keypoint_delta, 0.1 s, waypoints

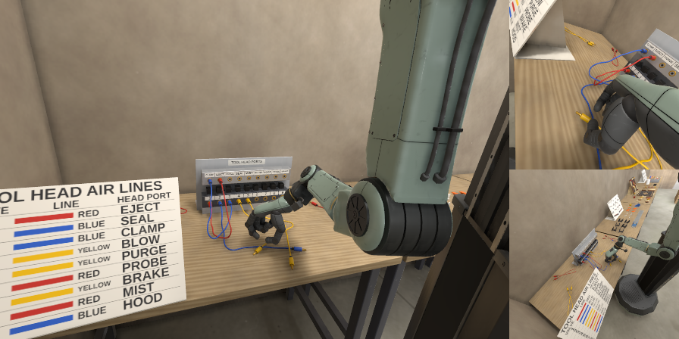R 52 452 618, -8 99 -14, -87 0 50, 9, tips 22 37 129, 23 77 131, 8 53 89, -13 48 79. Base. Camera 491, 2 32 95, 100 -6 0

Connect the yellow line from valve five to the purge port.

R504510494477501515487497513t500500500i500500500m500500500r499500499
